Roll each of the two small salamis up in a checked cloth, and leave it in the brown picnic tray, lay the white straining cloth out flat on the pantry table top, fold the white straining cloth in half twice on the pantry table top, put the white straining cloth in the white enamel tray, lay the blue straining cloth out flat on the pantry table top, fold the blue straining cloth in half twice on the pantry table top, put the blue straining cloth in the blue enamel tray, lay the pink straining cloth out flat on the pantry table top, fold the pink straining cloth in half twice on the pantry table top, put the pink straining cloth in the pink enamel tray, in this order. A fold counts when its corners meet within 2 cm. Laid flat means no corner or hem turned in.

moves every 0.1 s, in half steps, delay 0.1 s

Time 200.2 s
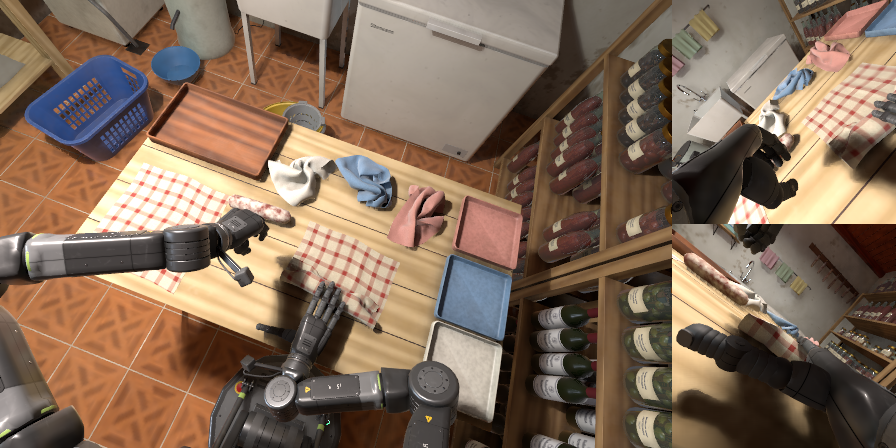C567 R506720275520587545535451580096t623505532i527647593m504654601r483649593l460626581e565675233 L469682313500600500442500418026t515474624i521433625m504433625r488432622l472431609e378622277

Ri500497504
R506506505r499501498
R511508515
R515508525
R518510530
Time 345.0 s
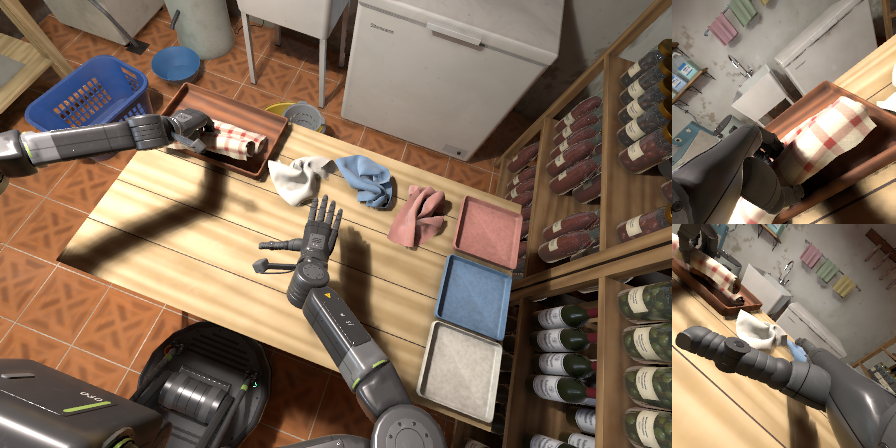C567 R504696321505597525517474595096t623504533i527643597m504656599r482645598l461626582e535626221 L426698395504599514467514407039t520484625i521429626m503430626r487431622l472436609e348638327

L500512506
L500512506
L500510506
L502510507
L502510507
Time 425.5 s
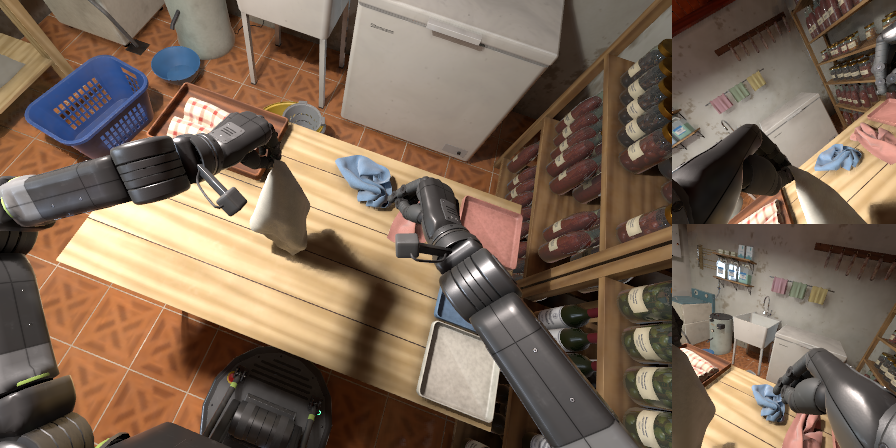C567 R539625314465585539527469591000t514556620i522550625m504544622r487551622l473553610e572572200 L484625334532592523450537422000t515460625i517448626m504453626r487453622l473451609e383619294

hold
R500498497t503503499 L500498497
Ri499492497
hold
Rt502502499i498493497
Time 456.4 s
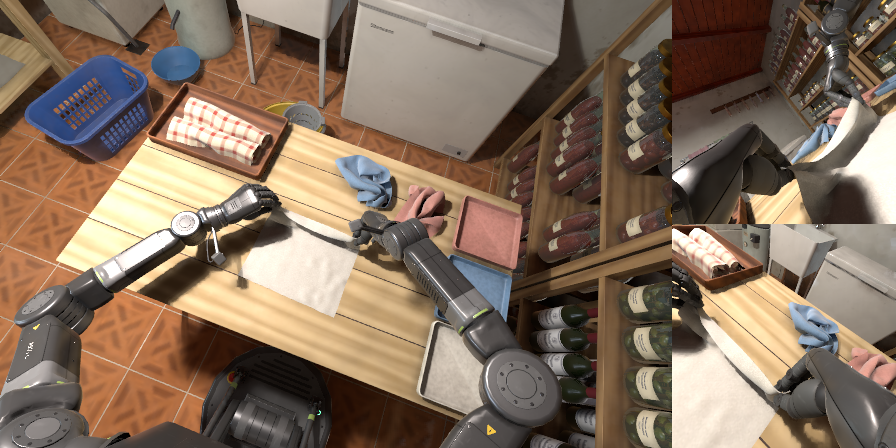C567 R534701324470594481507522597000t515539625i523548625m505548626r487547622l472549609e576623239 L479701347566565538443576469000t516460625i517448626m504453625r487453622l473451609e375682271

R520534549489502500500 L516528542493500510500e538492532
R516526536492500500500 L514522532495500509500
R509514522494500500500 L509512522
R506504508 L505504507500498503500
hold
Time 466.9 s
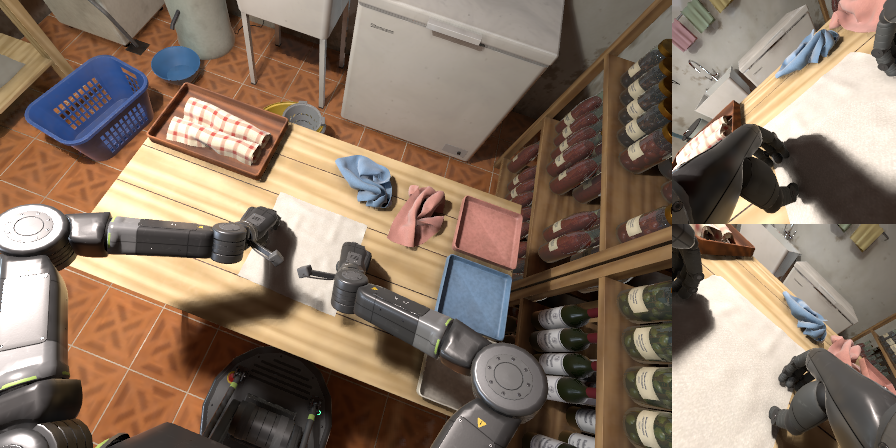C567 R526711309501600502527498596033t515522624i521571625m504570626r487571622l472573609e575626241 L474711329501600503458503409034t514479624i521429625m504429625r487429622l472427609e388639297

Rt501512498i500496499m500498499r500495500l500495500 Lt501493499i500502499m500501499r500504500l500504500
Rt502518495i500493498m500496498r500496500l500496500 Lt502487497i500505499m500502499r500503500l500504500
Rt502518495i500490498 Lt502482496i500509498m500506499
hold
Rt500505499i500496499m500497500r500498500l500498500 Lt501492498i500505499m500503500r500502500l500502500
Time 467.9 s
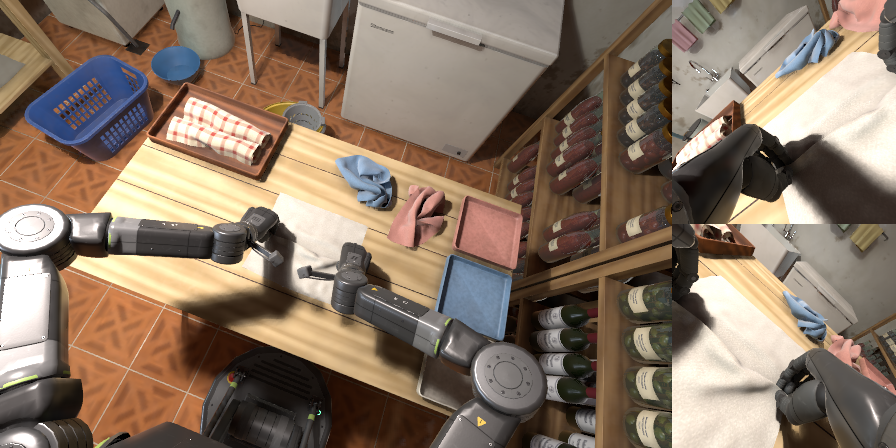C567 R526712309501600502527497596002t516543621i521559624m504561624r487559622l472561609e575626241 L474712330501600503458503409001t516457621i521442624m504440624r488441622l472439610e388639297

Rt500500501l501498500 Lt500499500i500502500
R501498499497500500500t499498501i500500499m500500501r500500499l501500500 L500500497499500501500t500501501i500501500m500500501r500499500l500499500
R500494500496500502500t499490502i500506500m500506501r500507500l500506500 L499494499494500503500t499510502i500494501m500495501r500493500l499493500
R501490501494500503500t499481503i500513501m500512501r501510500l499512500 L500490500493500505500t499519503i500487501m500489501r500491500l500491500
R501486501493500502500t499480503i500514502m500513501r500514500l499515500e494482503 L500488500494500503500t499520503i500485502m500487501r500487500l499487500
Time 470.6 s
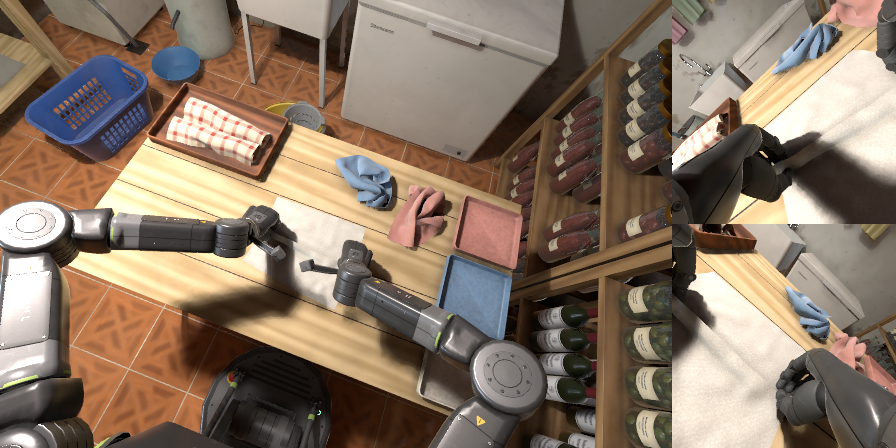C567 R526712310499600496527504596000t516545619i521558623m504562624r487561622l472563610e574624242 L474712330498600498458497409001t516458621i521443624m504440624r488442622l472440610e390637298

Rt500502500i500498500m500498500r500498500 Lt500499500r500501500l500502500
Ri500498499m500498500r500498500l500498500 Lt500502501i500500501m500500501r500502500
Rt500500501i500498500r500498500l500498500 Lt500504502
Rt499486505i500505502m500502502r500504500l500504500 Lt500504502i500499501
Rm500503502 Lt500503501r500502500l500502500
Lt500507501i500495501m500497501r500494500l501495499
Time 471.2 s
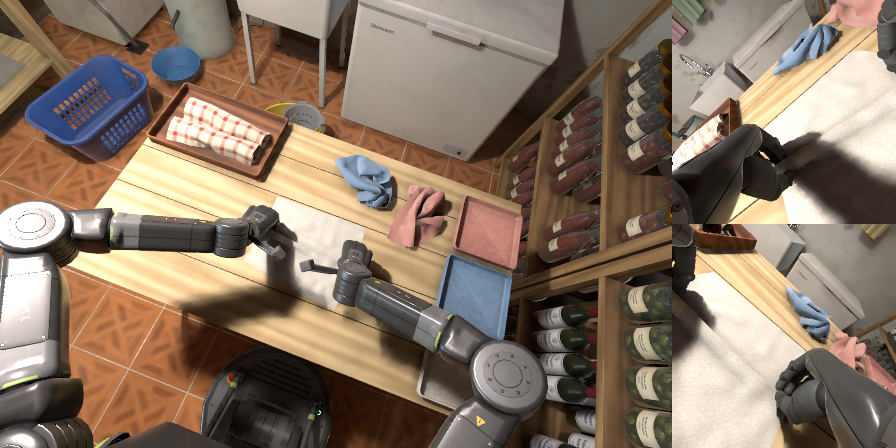C567 R526711309499600496527504596000t516543621i521558624m504559624r487558622l472561610e574624242 L474711330498600498458497409004t515461623i521443625m504441625r488444622l472442610e390637298

Li500494501
Ri500502501m500502501 Li501493501m500497501l500494500
Lm500497501l499497500
Ri500502501 Li501494501
Lm500497501
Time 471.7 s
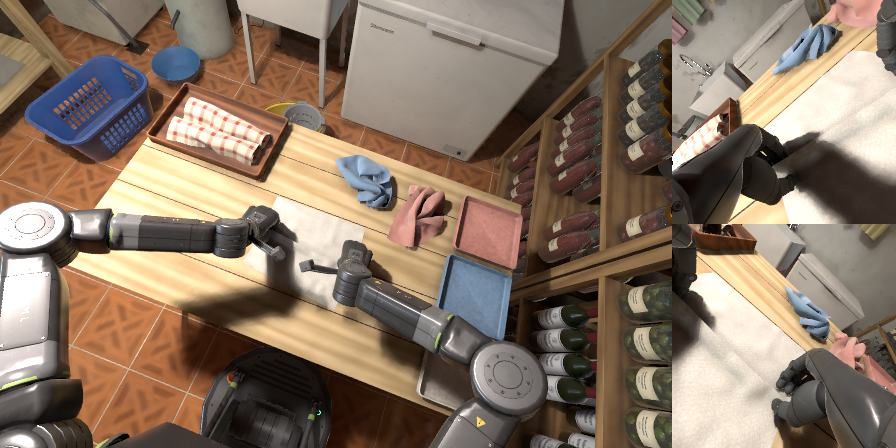C567 R526711309499600496527504596014t515532625i521561626m504561625r487563622l472565610e574624242 L474711330498600498458497409014t515468624i521439625m504439625r488438622l472436609e390637298

hold
Ri500503500
Lt500504500i500492501m500493500r500496500l500496500
L497502494503500500500t500509500i499485501m499486500r500490500l500490500
Rm501502501 L497502492506500497500t500514500i499478500m499480500r500490500l500487500
L495502490508500497500i499479500m500486500r500489500l500489500
L497502489508500497500t500508500i500485499m500496500
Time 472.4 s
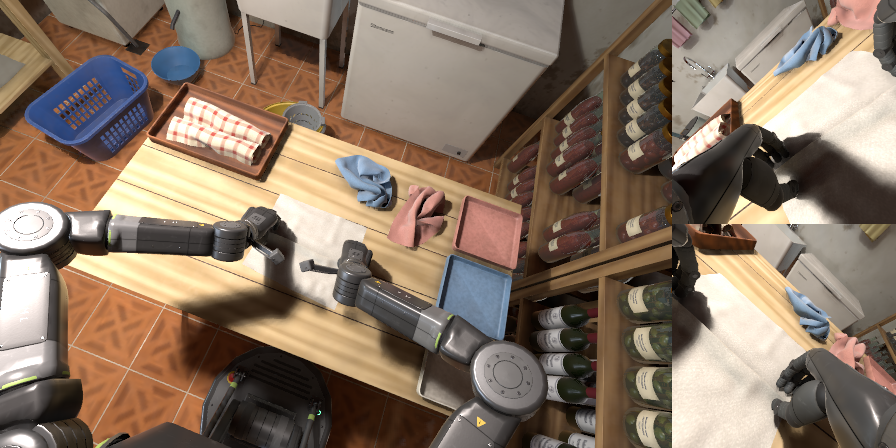C567 R526711310499600496527504596015t515532625i521563625m504562625r487563622l472565610e574624242 L474711329500600501458501409040t515478624i521422625m503422625r488429622l472425609e389638297

L495502487508500497500t500506500i500499500r500495499
L495502487508500497500i501508500m500504500
Rm499502501 L495502490t500506501i501510501
Ri500500501 Lt499507501
Li500503500
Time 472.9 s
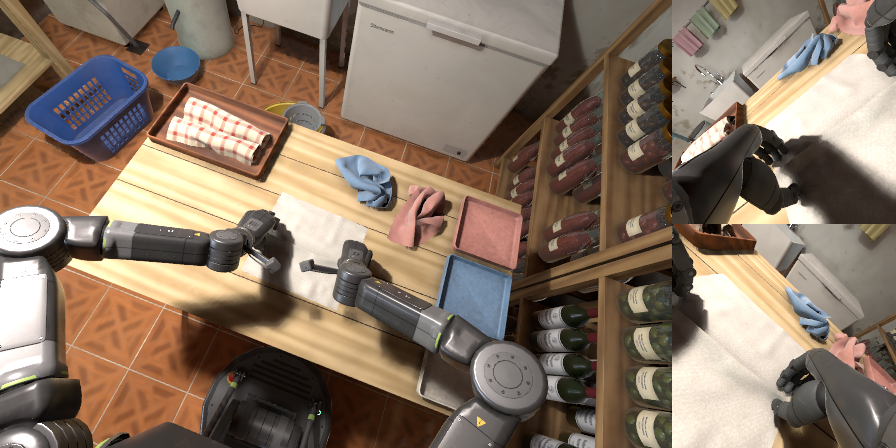C567 R526711310499600496527504596016t515532625i521563625m504562625r487563622l472565610e574624242 L473711327502600507458507409044t515481624i521422625m504423625r488422621l472421609e386639296

hold
Lt500506501
Ri500500499 L499498499500500500500t500506501
L501488501496500502500t500506501
L502484504496500502500
Rm500502500 L501486501t500499500
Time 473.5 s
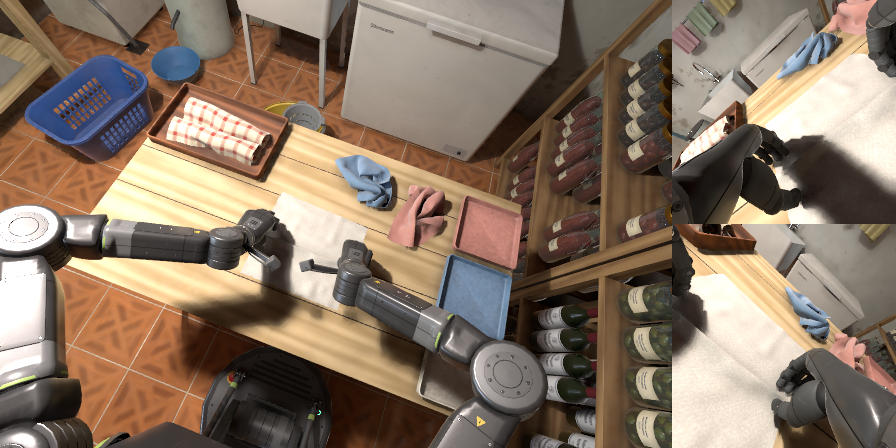C567 R526711310499600496527504596015t515532625i521562625m504562625r487563622l472565610e574624242 L473710328501600504459504409049t515487625i521423625m504423625r488422621l472421609e386639296

Lt500496499
L500496497500500500500
L501496499t500497500
Rm500501501
hold
hold
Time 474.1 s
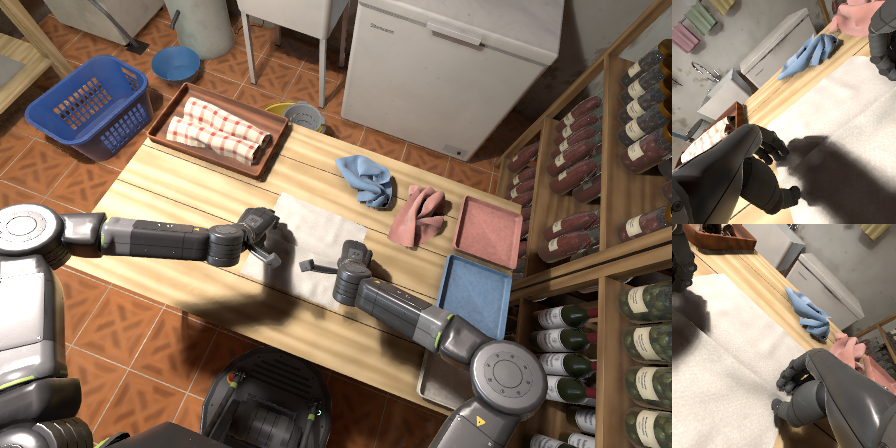C567 R526711310499600496527504596015t515532625i521562625m504563625r487563622l472565610e574624242 L473709328501600504458504409045t515483625i521423625m504423625r488422621l472421609e386638296

Ri500499501 L503498503499500501500t500495500i500505500m500505500r500504500l500506500
Rm500500501 L505498510496500502500
L508498518493500505500t500495500r500504500
L508500521493500505500t500496499m501500500r500503500l500501500
Ri500500499 L508506515494500503500t500491498i500504499m500502499
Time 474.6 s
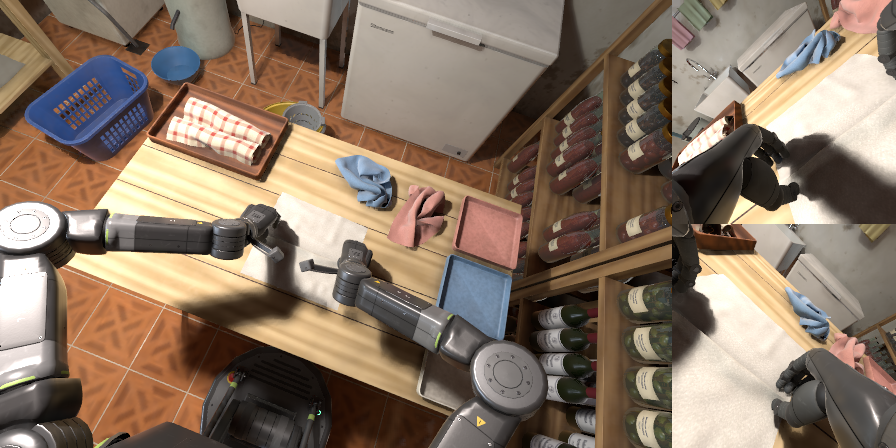C567 R526711310499600497527504596015t515532625i521561626m504562626r487563622l472565610e574624242 L474709330500600501459501409036t515479625i521428625m504428625r488426621l472427609e388637297

L505512510496500502500t500498499i500501500m500501500e510498504
L503512503t500494499i500503500m500502500e510496504
Ri500501500 L500508500t500504501i500499501m500500501e504500501
hold
Li500498500
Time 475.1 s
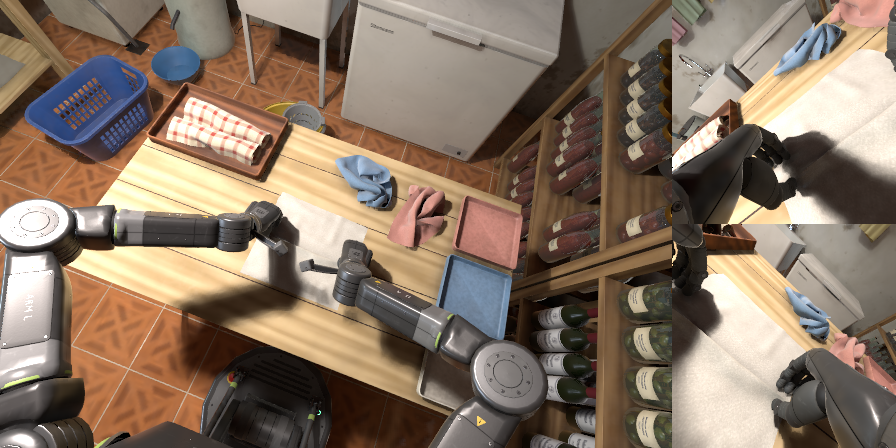C567 R526711310499600496527504596015t515532625i521562625m504562626r487563622l472565610e574624242 L475711333498600498458497409029t515474624i521431625m504429625r488428621l472427609e391637298

Li500498500
Li500498500
hold
Rt500506500i500496500m500495500r500494500l500494500 Lt500495500i500503500m500505500r500504500l500505500
R500502497497500500500
Rt500506500i500496500m500495500r500494500l500493499 Li500504500r500504500l500505500
Rt500506499i500496500m500495500r500494499l500493499 Lt500496500i500504500m500504500r500504500l500505500
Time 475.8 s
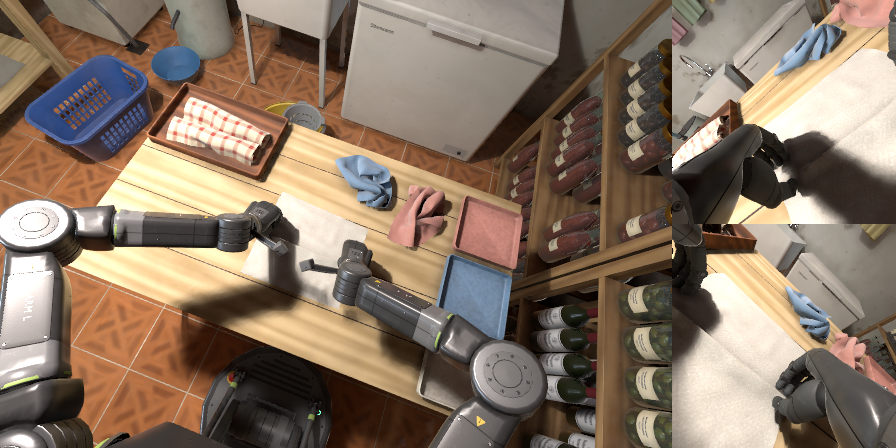C567 R526711310499600496527504596007t515536625i521558625m504557625r487557622l472560610e574624242 L475711333498600498458498409025t515473624i521432625m504434625r488432621l472431609e391637298

R501502499499500501500t500506499i500496500m500495500r500494500l500494500 Lt500496500i500504500m500504500r500504500l500505500
R501502499496500502500t500507499i500495500m500495500r500494500l501495500 Lt500496500i500504500m500504500r500504500l500505500
Rt500506500i500494500m500494500r500495500l501495500 Lt500496500i500504500m500504500r500504500l500505500
R500504497t500503499i500493499m500494499r500495500 Lt500496500i500504500m500504500r500504500l500505500
R500504497497500500500t500505498i500497499m500496499l500497500 Lt500496500i500504500m500504500r500504500l500505500
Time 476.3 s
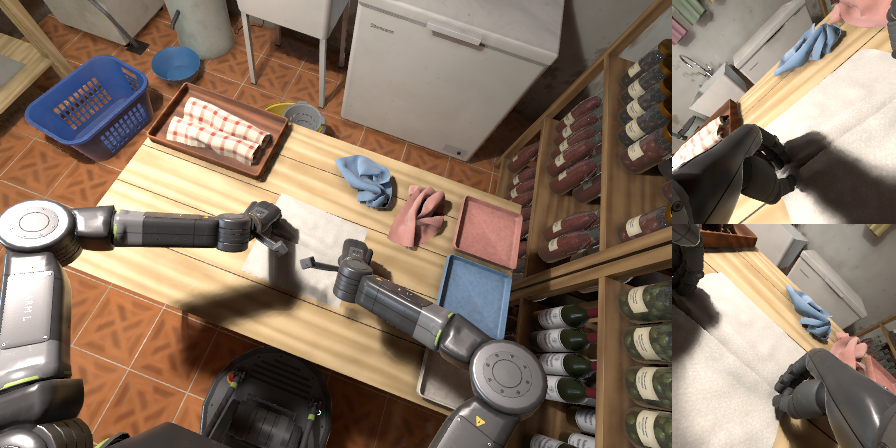C567 R527711310499600494527506596002t515537626i521555627m504552626r487549622l473551609e573624242 L475711333498600498458498409014t515468624i521438625m504439625r488437621l472438609e391637298

Rt500514496i500493498m501496498 Lt500496500i500504500m500504500r500504500l500505500
Rt501522493i499490496m501495497 Lt500496500i500504500m500504500r500504500l500505500
Rt502527490i499487495m501494496 Lt499496500i500504500m500504500r500504500l500505500
Lt499495500i500504500m500504500r500504500l500505500
Rm500493497 Lt500495500i500504500m500505500r500504500l500505500
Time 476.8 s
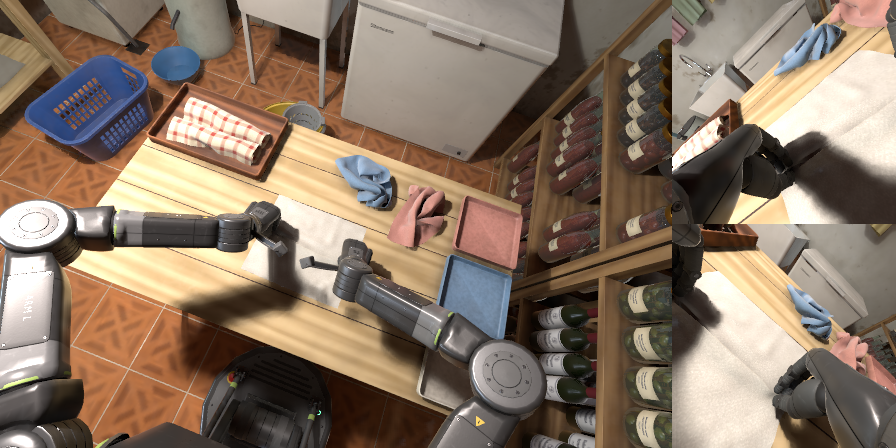C567 R526711310499600493527507596000t515538626i521552626m504551626r487547622l472549609e573623243 L475711333498600498458498409003t515462625i521444625m504445625r488444621l472446609e391637298

R501506499 Lt500494500i500505500m500505500r500504500l500504500
Lt500492499i500505500m500506500r500504500
Lt500496499i500506499m500506499r500504500
Lt500495498m500504499r500505500
Lt501488496i499506498m500504498
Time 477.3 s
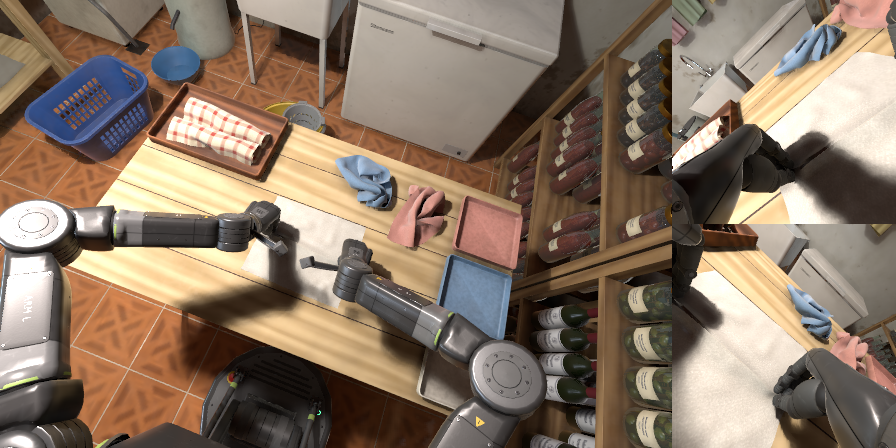C567 R526711310499600493527507596000t515538626i521552626m503551626r487547622l472549609e573623243 L475711333498600498458498409000t515462626i521447626m504449627r488450621l472451609e391637298

Lt502480493i499509496m501505497
R501500499 L498500496t502475491i499512495m501506496
R500492497503500500500 L498492496i499512495
R500482497506500500500 L500480494501500499500
R500472497507500498500 L500468494
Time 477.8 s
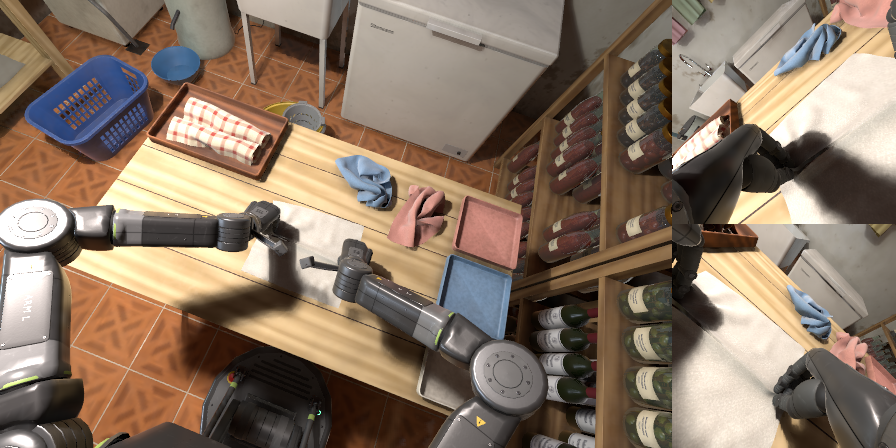C567 R526710309499600494527507596000t515538625i522552626m503550626r487547622l472549609e573623242 L475710333498600498459497409000t515458625i522447626m504449626r488453621l472451609e391637298

R501464496507500498500 L498464493504500498500
R500464494507500498500 L498464496
R501470496 L498470496503500500500
R500478497504500498500e500486497 L500478497
Re499486499
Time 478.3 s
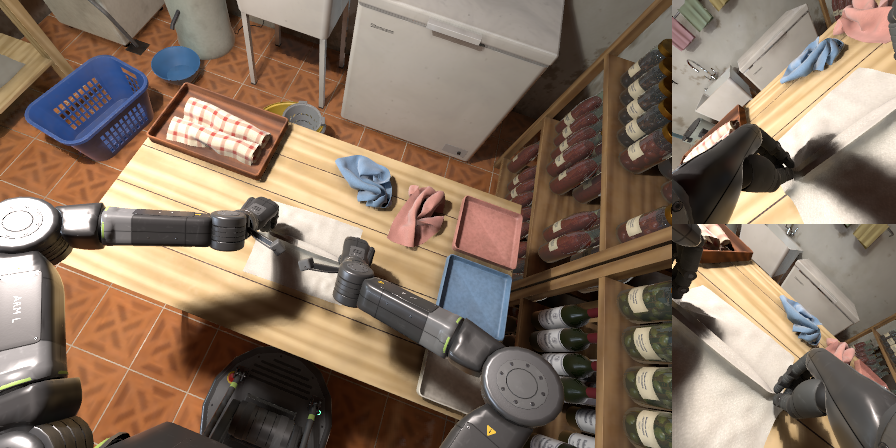C567 R526703309500600499527501596000t515539625i522553626m503550626r487547622l472549609e575620240 L475703332499600500458500409000t515458625i522447626m504448626r488453621l472451609e389634297

R499494499 L501494499
hold
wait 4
L501498496
hold
hold
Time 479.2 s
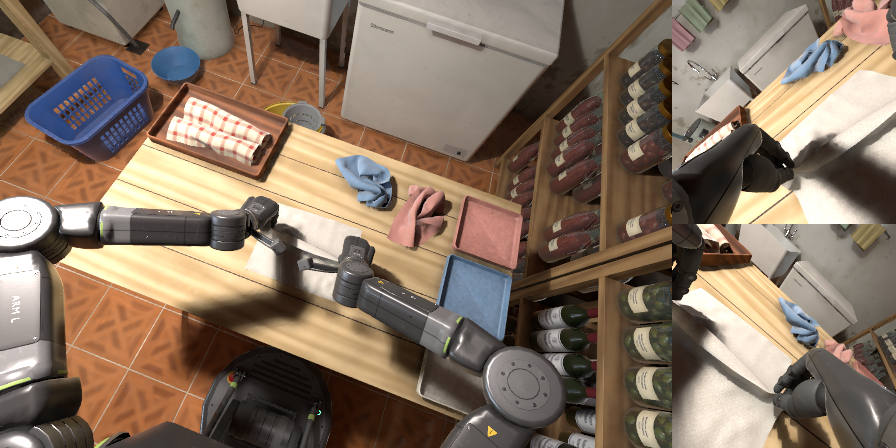C567 R526702309500600500527500596000t515539625i522553626m503550626r487547622l472549609e575618240 L475702332499600500458500409000t515458625i522447626m504448626r488453621l472451609e389633297

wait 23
R501506499 L500506497
R501512499 L500512497
R501520499 L500520497
R501524499 L500522497
R501528499 L500526497
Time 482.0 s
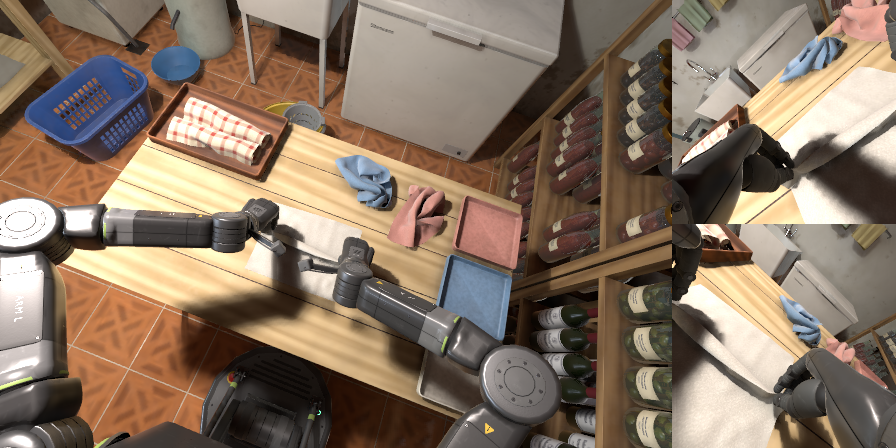C567 R526705309500600499527501596000t515539625i522553626m503550626r487547622l472549609e575620240 L475705331499600500458500409000t515458625i522447626m504448626r488453621l472451609e389634297

R501524499 L499524499501500499500
R501518499 L499520499
R501512499 L497512497e504502501
hold
L500500497
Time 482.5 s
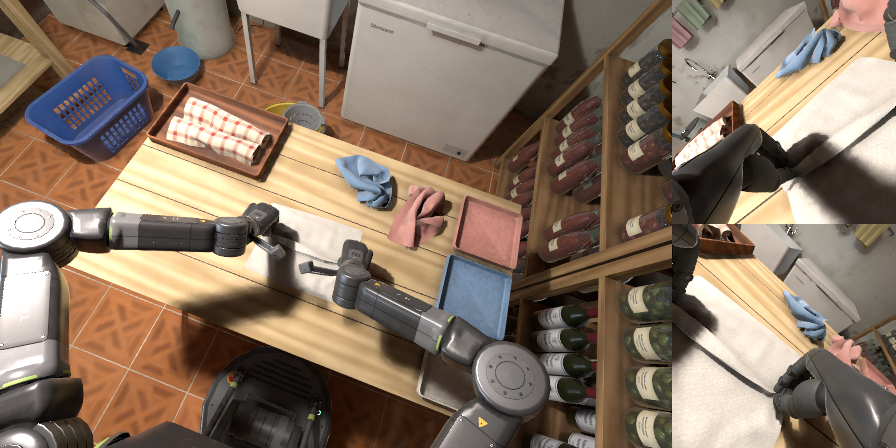C567 R527710310500600500527500596000t515539625i522553626m503550626r487547622l472549609e574624241 L475710331500600501458500409000t515458625i522447626m504449626r488453621l472451609e389637297

hold
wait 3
Rt502520493i499492497m501497498r500503500l499502500 Lt502483493i498510496m500504497r500498501l499498500
Rt501504497i499504499m501508499r500512501l498510501 Lt501498498i499497499m500493499r499488502l498490501
Rt500487499i499515500m501516500r499521502l499522501 Lt501516500i499485500m500481501r499478501l499479501
Rt500480500i499520500m500518500r500520500l500523500 Lt501523500i500480499m500478500r500477500l500477500
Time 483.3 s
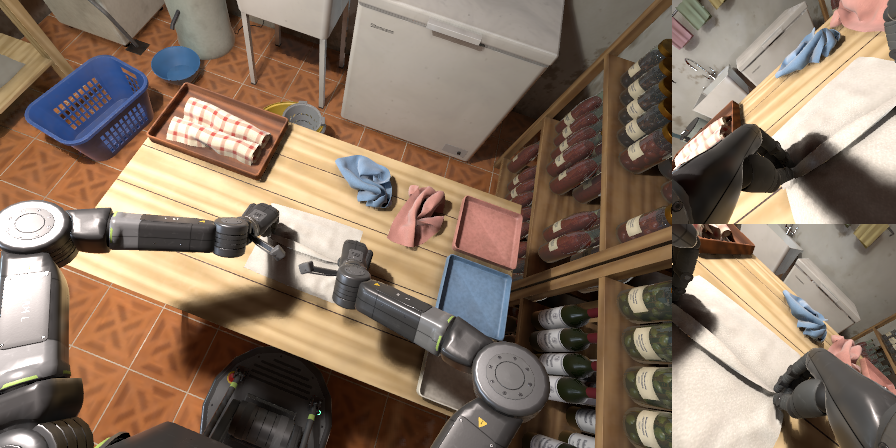C567 R527710310500600500527500596000t515540625i522554626m504552625r487550622l471552609e574624241 L475710331500600501458500409000t514458625i521446626m504447625r487450622l471448609e389637298

Rt499478500i500518500m500516500r501512499l501514500 Lt500523500i500482500m500485500
Rt499488500m500510500r501509498l501509499 Lt500512499m500493499r501492499l501491499
Rt500496500i500503500r500507499l501505499 Lt500504500i500497500l501496499
hold
Rr500502500
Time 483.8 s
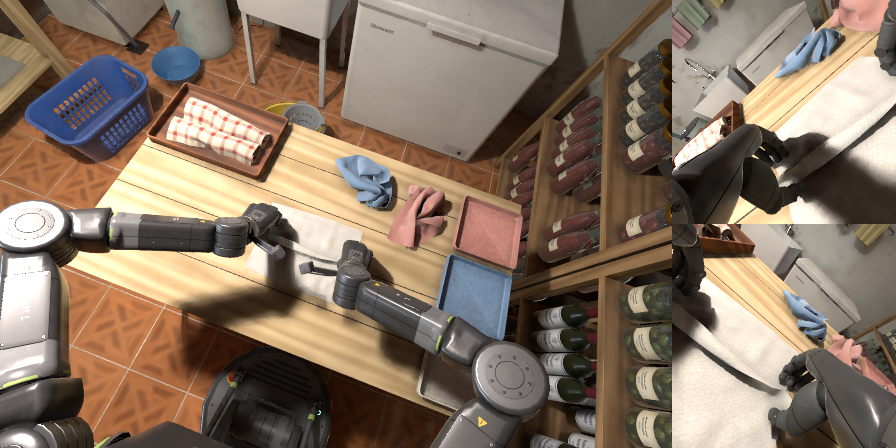C567 R527711310500600499527500596040t515519624i521575625m504574625r488573622l472576609e575624241 L475710331500600501458500409040t515481624i521425626m504426625r488426622l472424609e389637298

hold
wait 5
R500480500 L501480499
R502462504 L503462503
R506450514e498470496 L506450514
R511454526e496472499 L511454526
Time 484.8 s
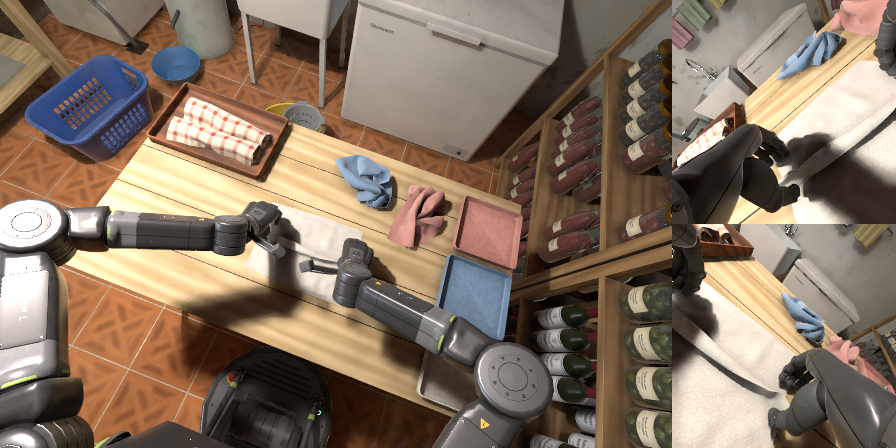C567 R527707310500600500527500596040t515519625i521575626m504574625r487575621l472577609e575622241 L475707332500600501458501409041t515481625i521425625m504426625r488426622l472423609e389636297

R517470546e488484508 L517468543
R524486560501500499500e481496515 L522484556
R527498568503500500500 L524496563503500500500e534502510
R525494567 L524494563e540498510
R519494553 L519494550
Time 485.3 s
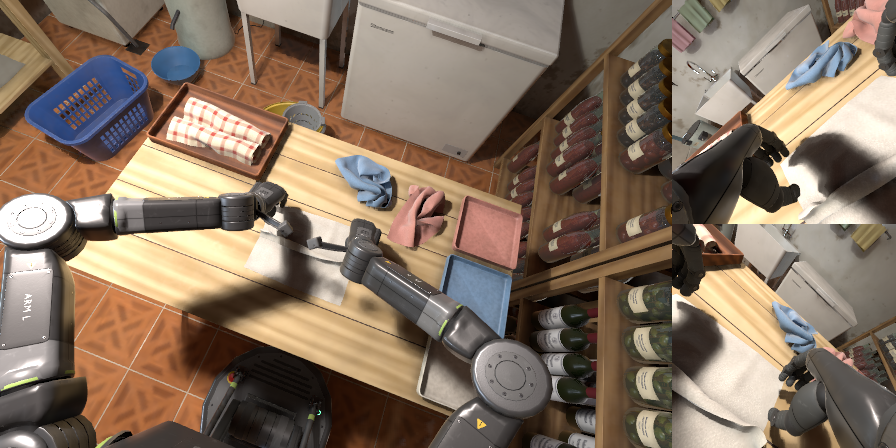C567 R531701323500600500527500596040t515519625i521575626m504574625r487575621l472577609e571619243 L479701343500600501458500409041t515481625i521425625m504426625r488426622l472423609e395633299

R511502532501500499500 L511502529
R505496515 L506496514
R503496503
hold
hold
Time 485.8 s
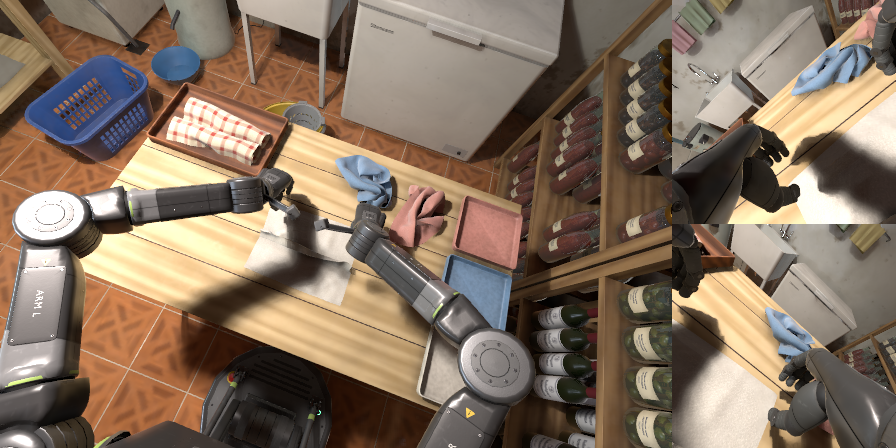C567 R534701331501600501527499596040t515519625i521575626m504574625r487575621l472577609e568621246 L482701352500600502458501409041t515481625i521425625m504425625r488426622l472423609e400633300

hold
R499506499 L495506493500498500500
R496514496499502501500 L491514489500496500500
R491524495496500502500 L488524483497494500500
R490530496496500502500 L488528481496494502500
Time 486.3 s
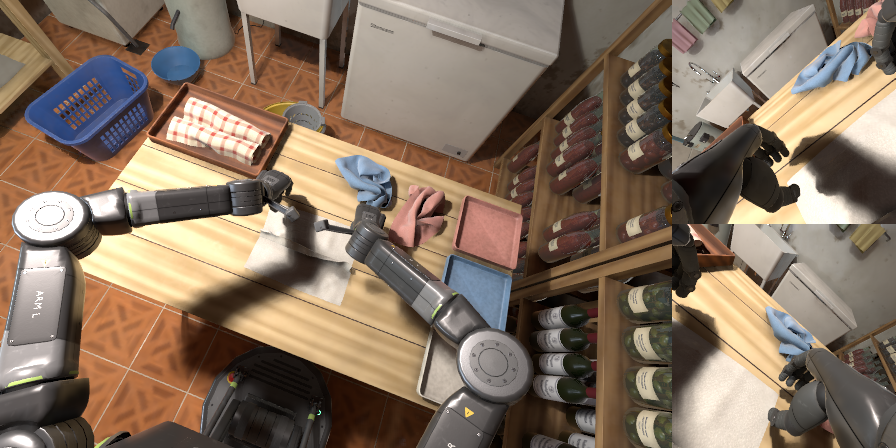C567 R534702331501600501527499596040t515519625i521575626m504574625r487575621l472577609e568622246 L481702351500600502460501409041t515481625i521425625m504425625r488426622l472423609e399634300

R491534498 L488534481496496502500
R494534497497500500500 L492534485499496501500
R497526497 L495528490
R498518496500500500500 L501518493
L500506497500500500500
